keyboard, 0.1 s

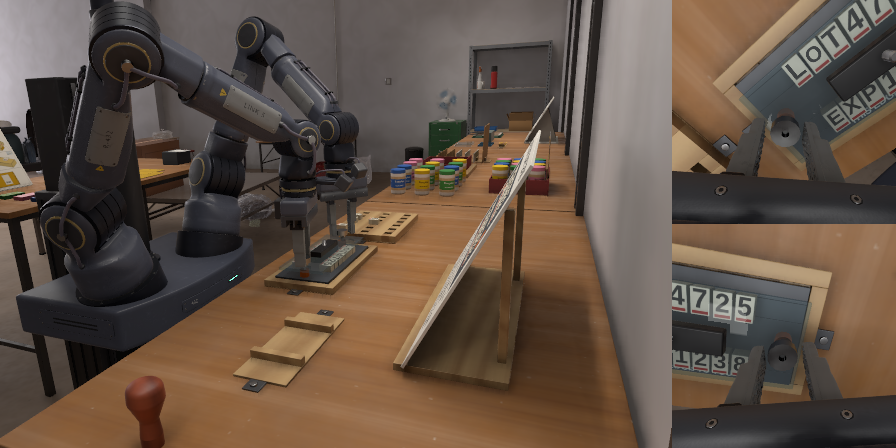R -76 305 900, 0 100 0, -14 0 -99, 33. L 2 304 1083, 0 100 0, -93 0 -38, 33. Base. Camera 361, -1 26 97, 100 4 0

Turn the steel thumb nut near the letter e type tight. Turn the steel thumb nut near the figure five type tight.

R> x20 L> x20
